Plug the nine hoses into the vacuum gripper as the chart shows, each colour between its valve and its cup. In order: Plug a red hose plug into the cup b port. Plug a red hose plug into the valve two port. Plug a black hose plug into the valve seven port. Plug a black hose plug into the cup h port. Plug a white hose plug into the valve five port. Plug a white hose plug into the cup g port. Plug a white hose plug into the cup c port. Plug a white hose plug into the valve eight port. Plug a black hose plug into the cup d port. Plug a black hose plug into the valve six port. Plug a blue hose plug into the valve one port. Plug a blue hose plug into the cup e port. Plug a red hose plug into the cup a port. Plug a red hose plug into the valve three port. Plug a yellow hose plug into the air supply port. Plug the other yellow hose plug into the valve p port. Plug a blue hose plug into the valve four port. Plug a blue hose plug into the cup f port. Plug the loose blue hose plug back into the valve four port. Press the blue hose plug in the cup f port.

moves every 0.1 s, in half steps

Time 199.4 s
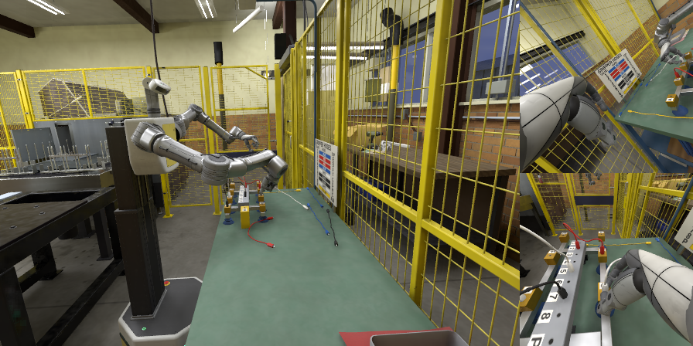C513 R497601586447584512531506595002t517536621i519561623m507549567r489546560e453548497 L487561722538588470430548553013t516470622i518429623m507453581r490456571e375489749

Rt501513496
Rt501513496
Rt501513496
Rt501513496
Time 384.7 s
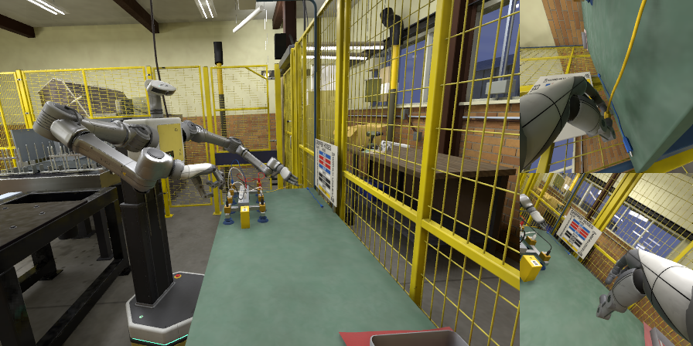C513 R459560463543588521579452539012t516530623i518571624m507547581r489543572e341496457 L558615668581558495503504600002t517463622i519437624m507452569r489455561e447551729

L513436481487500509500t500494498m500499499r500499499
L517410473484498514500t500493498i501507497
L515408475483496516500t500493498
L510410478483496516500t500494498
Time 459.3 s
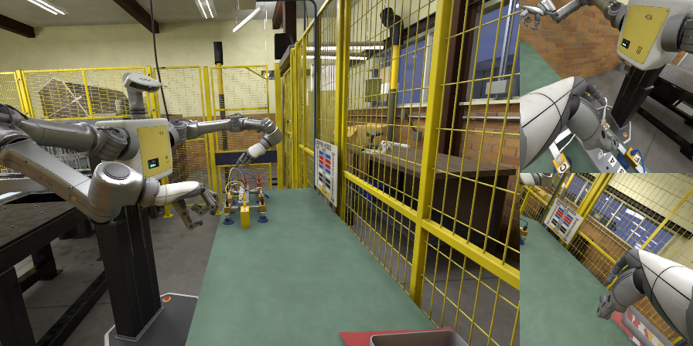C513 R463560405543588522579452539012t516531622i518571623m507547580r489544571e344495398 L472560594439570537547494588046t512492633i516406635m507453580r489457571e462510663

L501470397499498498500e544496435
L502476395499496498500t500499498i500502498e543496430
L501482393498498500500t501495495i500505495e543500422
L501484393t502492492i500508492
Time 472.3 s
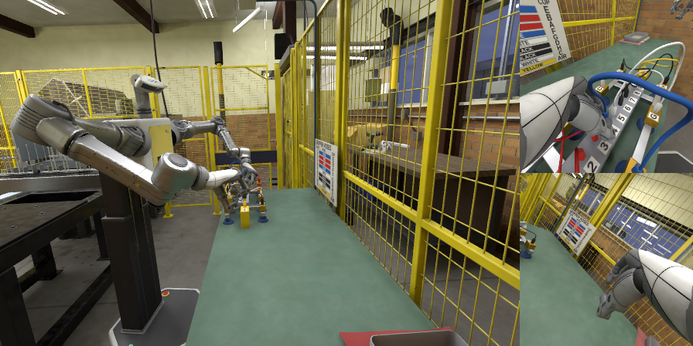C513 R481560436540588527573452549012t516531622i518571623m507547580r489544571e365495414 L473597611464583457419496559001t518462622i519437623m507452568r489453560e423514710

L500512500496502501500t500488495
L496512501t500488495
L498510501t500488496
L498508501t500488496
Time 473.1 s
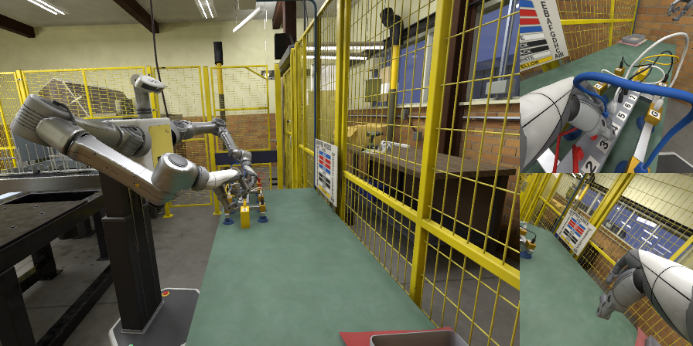C513 R481560436540588527573452549012t516531622i518571623m507547580r489544571e365495414 L473601611463581454420497560001t518462621i519437623m507452568r489453560e424516709

Lt500488496
Lt500488496
Lt500488496
Lt500486494i503514493
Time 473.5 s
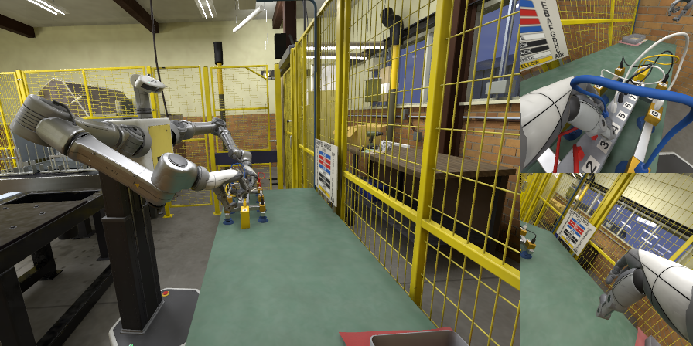C513 R481560436540588527573452549012t516531622i518571623m507547580r489544571e365495414 L473601611463581454420497560001t518462621i519437623m507452568r489453560e424516709

L498504501t501481492i504518490
L498508501t501480492i503519490
L498510500t501480492
L498512500t501480492
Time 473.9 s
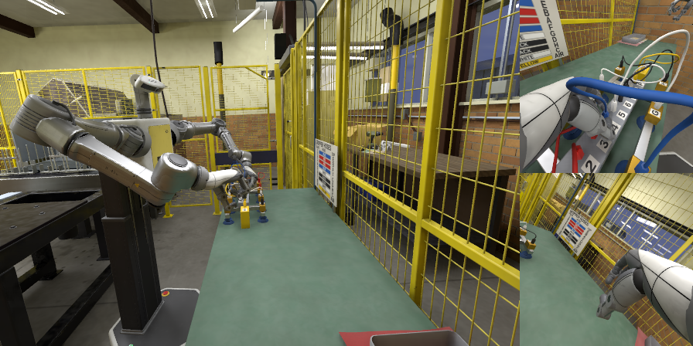C513 R481560436540588527573452549012t516531622i518571623m507547580r489544571e365495414 L473602611463581454420497560000t518462621i521439623m507452568r489453560e424516709

L498512500t501480492
L500514500t502480492i502519489
Lt502480493
Lt502480492
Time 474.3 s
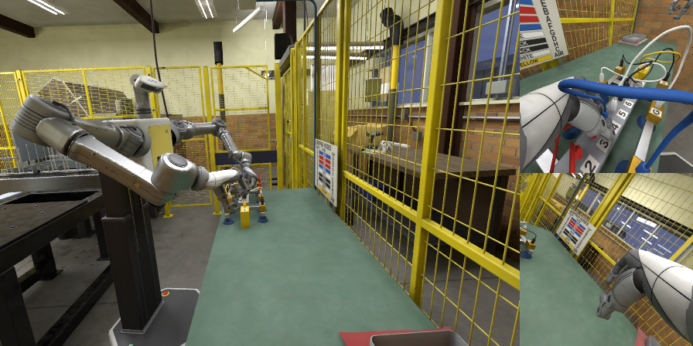C513 R481560435540588527573452549012t516531622i518571623m507547580r489544571e365496414 L473603611463581454420497560001t518462621i519439622m507452568r489453560e425517709

Lt502479492
Lt502479492
Lt502479492i504518489
L498502501t501486495i502512493m500500502r500501502
L498500501t499498499i500500498m499502507r500503507
L498498501t499506501i499491501m499501508r500501507
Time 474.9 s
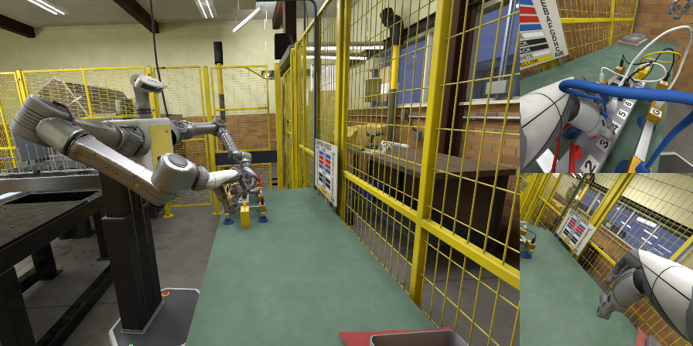C513 R481560435540588527573452549012t516531622i518571623m507547580r489544571e365496414 L473603611463581454420497560001t518463621i519438622m507453571r489455563e425517709

L499496504t499507501i499490501r500502507
L506482510t499507501i499491501m500500502r500501505
L512466518t499503501i499497501m500500502
L520450528t500501500i500501500m500500504
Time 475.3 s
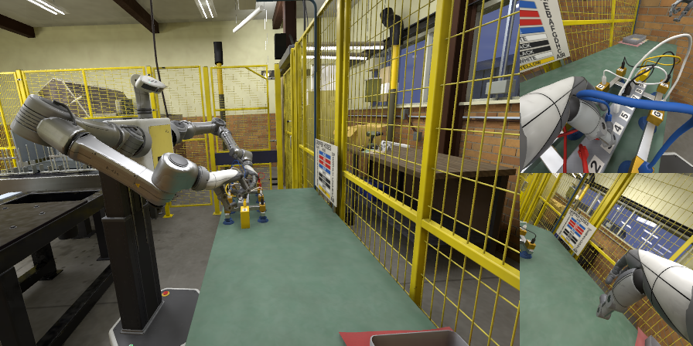C513 R482560436540588527573452549012t516531622i518571623m507547580r489544571e365495414 L474600612463581454420498560013t516470622i518428623m506453576r489457571e423515709

L525442533t500502500i500499500
L526434536t499506500i499495500
L527428538t499510500i499491500
L528422542t498512501i499490501e484466504
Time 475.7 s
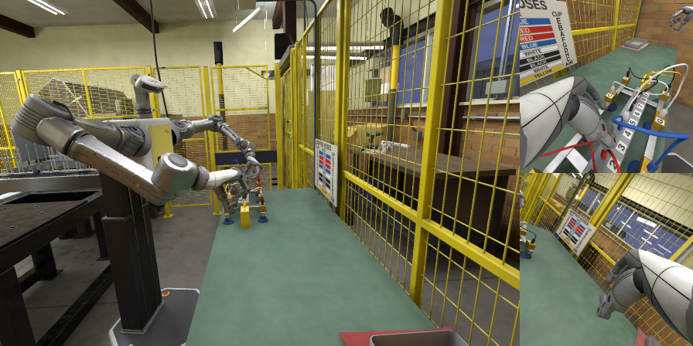C513 R481560436540588527573452549012t516531622i518571623m507547580r489544571e365495414 L480586620463581454420498560022t515476622i517423624m506453580r489456571e419509711

L528418542t498511505i499490505e485462502
L526412542500500500500t498511508i500493507
L524412545500498500500t498510509i500492509
L523424562500494500500i500494506
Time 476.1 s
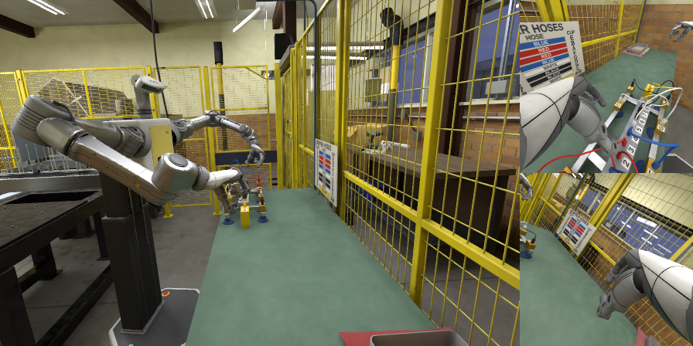C513 R482560436540588527573452549012t516531622i518571623m507547580r489544571e365496414 L486569629464581454420498559043t512491631i516410632m506453580r489456571e414501712

L527442579500492502500t500502502
L533462591500490502500t500501500
L533476595500488500500t500500499
L534488600500486500500t500499500
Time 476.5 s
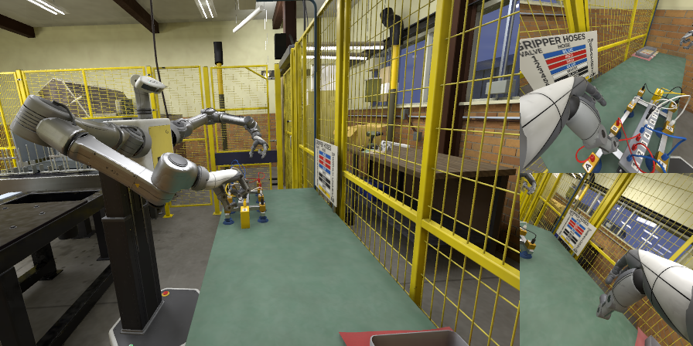C513 R481560436540588527573452549012t516531622i518571623m507547580r489544571e365496414 L493559647467581451415498553047t512493633i516407635m506453580r489456571e409498714

L534492600500486500500t501497498i500501498
L534496600502486500500t501494495i500505495
L534496602502484500500t502492491i500508491e509502498
L534498602500484500500t502491491i500509491
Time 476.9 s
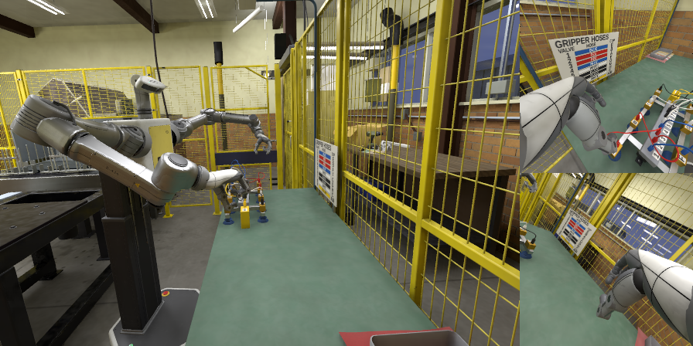C513 R481560436540588527573452549012t516531622i518571623m507547580r489544571e365496414 L501558668472581448410497544037t513486628i516413629m506453580r489456571e408498714

L533496597500486500500t502490495i501509495
L527498587502488500500t502491498i501509498
L523498572502488500500
L512500542i501506500
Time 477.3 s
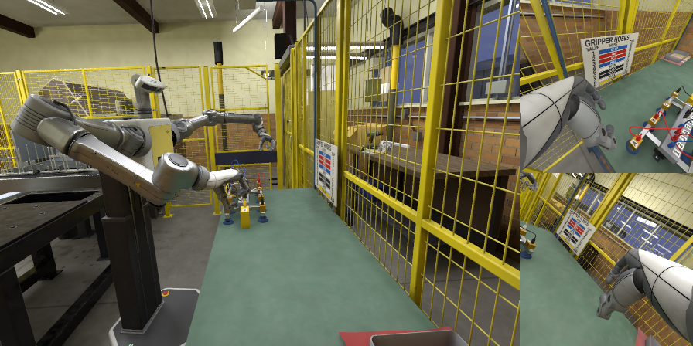C513 R482560436540588527573452549012t516531622i518571623m507547580r489544571e365495414 L507558686477580445406497535020t515475622i517424624m506453580r489456571e411501713

Lt500497500i500505500
Lt500496500
Lt501496500i500502500
Lt500497499i501504498
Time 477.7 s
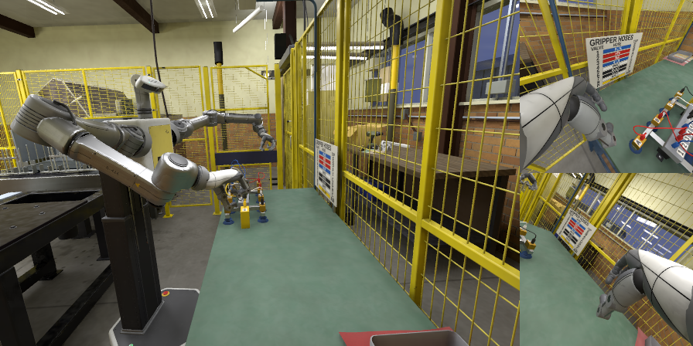C513 R481560436540588527573452549012t516531622i518571623m507547580r489544571e365495414 L508558688478581445406497534014t516471622i518428624m507453580r489456571e412501713

Lt500499500i500501500
L498498500
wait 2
B499500501
B496494508
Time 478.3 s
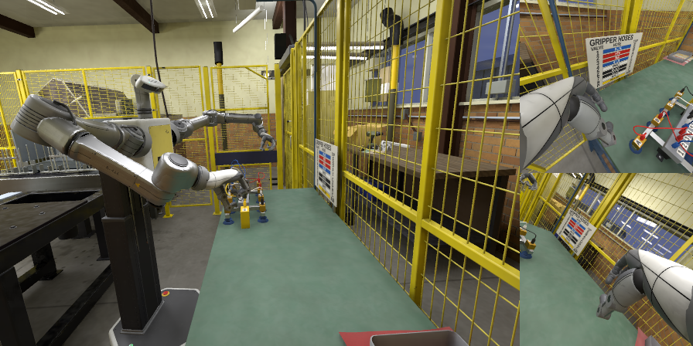C513 R482560436540588527573452549012t516531622i518571623m507547580r489544571e365495414 L508558688478581445406497534013t516470622i518429624m507453580r489456571e412501713

B489484522
B481472538
B474462551
B469454561
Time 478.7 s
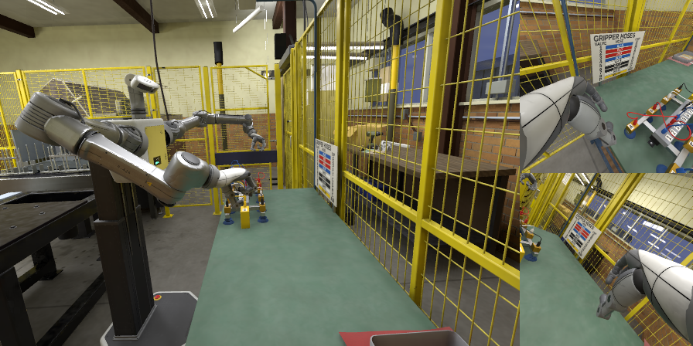C513 R486560440537588530569452555012t516531622i518571623m507547580r489544571e372495406 L492559693482580444404497527013t516470622i518429624m507453580r489456571e388501709

B466449567
B465447570
B466449569
B469453563
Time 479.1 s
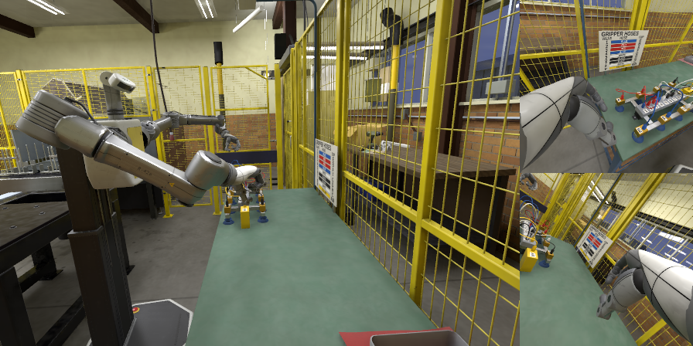C513 R493560449530588538555452568012t516531622i518571623m507547580r489544571e389496393 L444558697495581441400497505013t516470622i518429624m507453580r489456571e345501693

B473461553
B479470540
B487482525
L501502504
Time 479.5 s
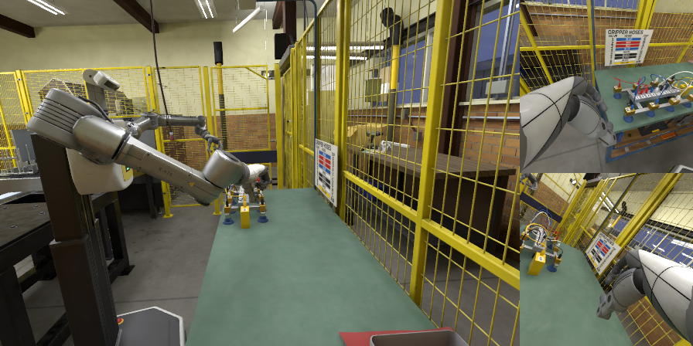C513 R496560454525588541546452574012t516531622i518571623m507547580r489544571e400496387 L417557694502581441400497493013t516470622i518429624m507453580r489456571e320501680

hold
hold
hold
hold
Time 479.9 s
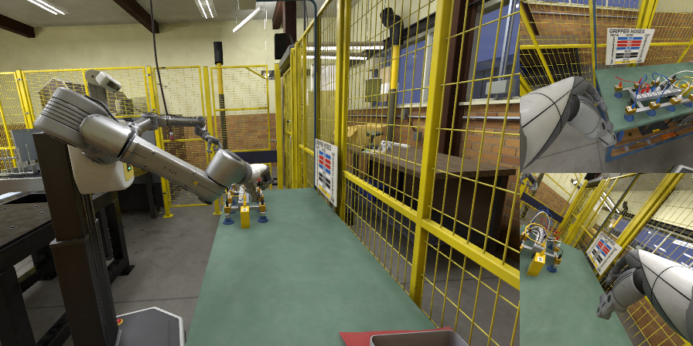C513 R497560456525588541546452575012t516531622i518571623m507547580r489544571e400495387 L418559696502581441400497492013t516470622i518429624m507453580r489456571e319501680

hold
hold
hold
hold
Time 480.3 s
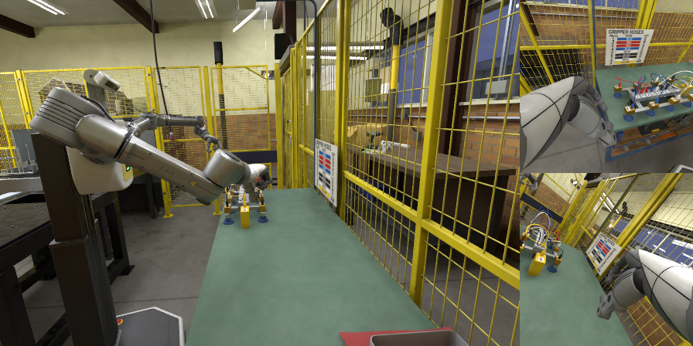C513 R497560455525588541546452574012t516531622i518571623m507547580r489544571e400495387 L417558695502581441400497493013t516470622i518429624m507453580r489456571e319501680

hold
L498506485501500511500
L497514470503500521500
L502522459505500530500
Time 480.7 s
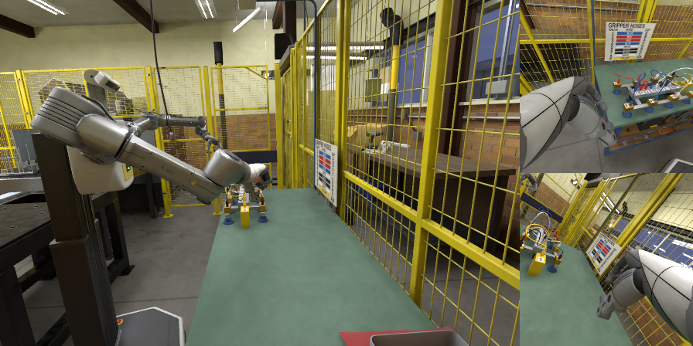C513 R496560455525588541546452575012t516531622i518571623m507547580r489544571e400495387 L417559694498581441401492493013t516470622i518429624m507453580r489456571e320501680

L503524455508498535500
L502526453511496536500
L500524452516494533500
L498524452520492528500
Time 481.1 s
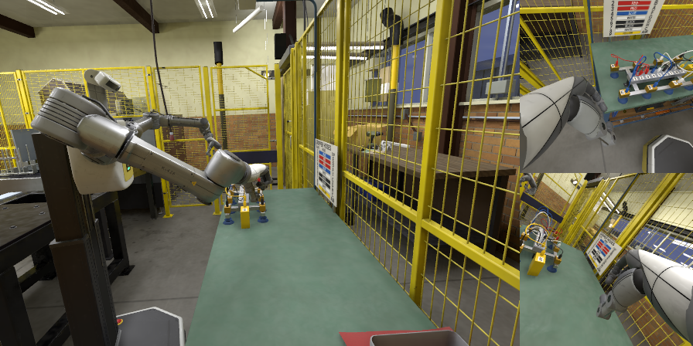C513 R497560455525588541546452575012t516531622i518571623m507547580r489544571e400495387 L417565684477582447407466488013t516470622i518429624m507453580r489456571e324500680

L496524451523488522500
L496524450526482513500
L499522448527476501500
L499522446520474487500
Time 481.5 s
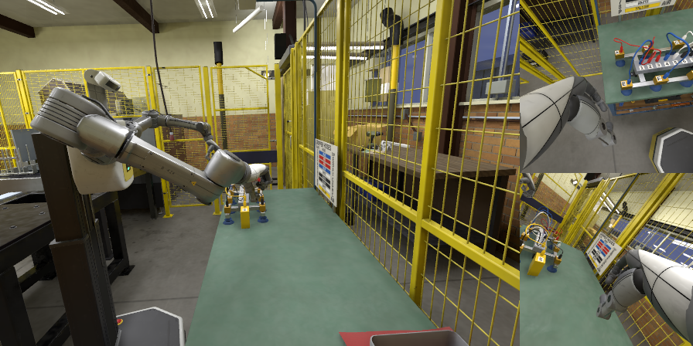C513 R497560455525588541546452575012t516531622i518571623m507547580r489544571e400495387 L417571674474587459413460470013t516470622i518429624m507453580r489456571e321498679

L502520445512476476500
L507518442505476470500
L513516439500476469500
L523514436496478468500
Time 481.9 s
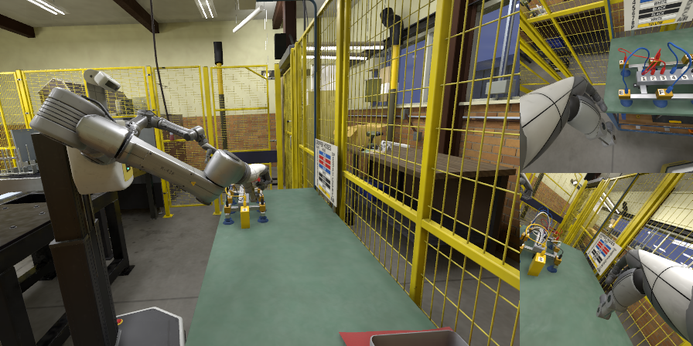C513 R497560455525588541546452574012t516531622i518571623m507547580r489544571e400495387 L420575662498593462415479453013t516470622i518429624m507453580r489456571e314497678

L533512428491480469500
L544506418489480468500
L553502414489482470500e536554511
L559506414488484472500e551574511
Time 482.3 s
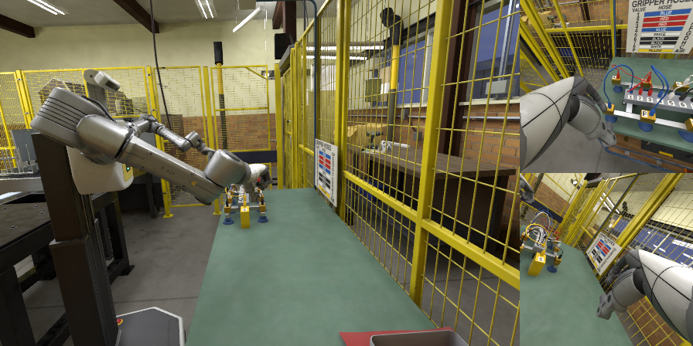C513 R497560455525588541546452574012t516531622i518571623m507547580r489544571e400495387 L429576647520589459418492443013t516470622i518429624m507453580r489456571e317505680

L562516421489486477500e562592508
L555538429492490483500e564602502
L548554442495494488500e561600495
L536558457e552584491
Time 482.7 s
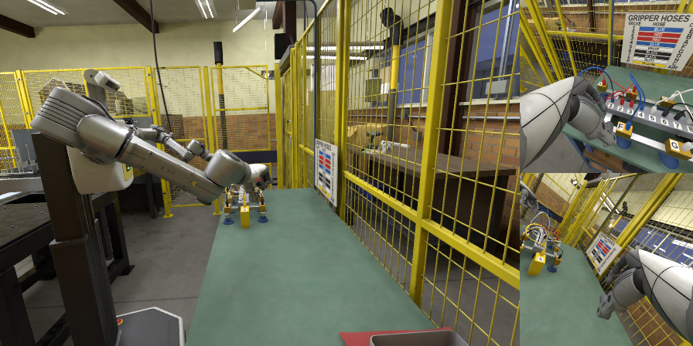C513 R497560455525588541546452574012t516531622i518571623m507547580r489544571e400495387 L443583630536582456423500437013t516470622i518429624m507453580r489456571e330524681

L524548471499498498500e540560490
L510526484
hold
L498500501
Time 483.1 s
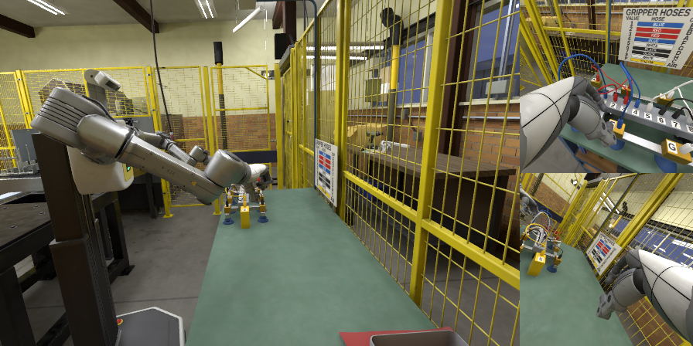C513 R497560455525588541546452574012t516531622i518571623m507547580r489544571e400495387 L447589626537582456423500436013t516470622i518429624m507453580r489456571e335532679

hold
hold
hold
L504512493
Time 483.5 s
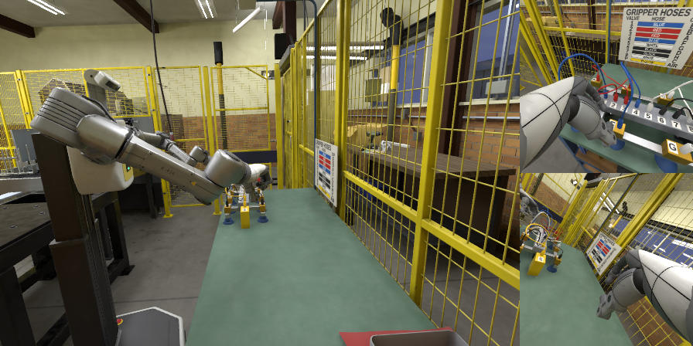C513 R497560455525588541546452574012t516531622i518571623m507547580r489544571e400495387 L447590626537582456423500436013t516470622i518429624m507453580r489456571e335532679

L510526486
L515536481
L518538480
L515536481
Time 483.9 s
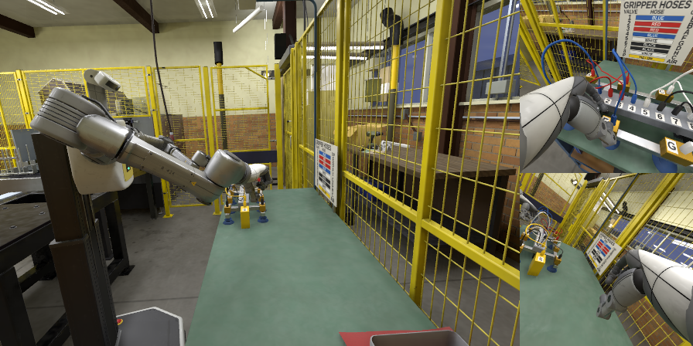C513 R497560455525588541546452574012t516531622i518571623m507547580r489544571e400495387 L450597622537582455423500436013t516470622i518429624m507453580r489456571e339540677

L510528484
L507520487
L506514493
L502508499
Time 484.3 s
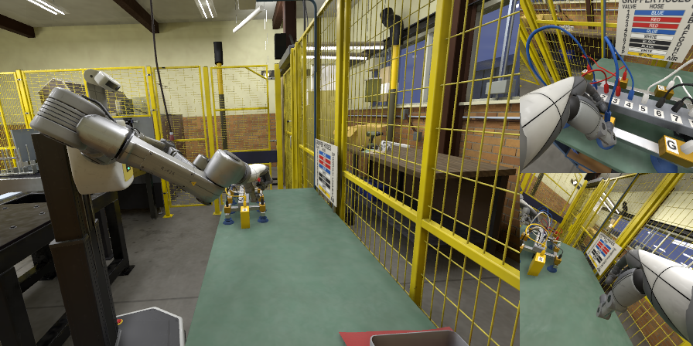C513 R497560455525588541546452574012t516531622i518571623m507547580r489544571e400495387 L452601620537582456423500436013t516470622i518429624m507453580r489456571e342545675

hold
hold
Lt500498500i500502500
Lt501495500i501505500
Li501506500
